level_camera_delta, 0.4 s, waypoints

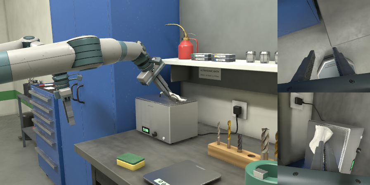R 123 246 1301, 53 76 36, -63 65 -43, 4. L -336 370 1332, 13 99 6, 42 0 -91, 51. Camera 474, -1 18 98, 100 4 0

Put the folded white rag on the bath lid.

R489515493500500501496 L500500501500499501500
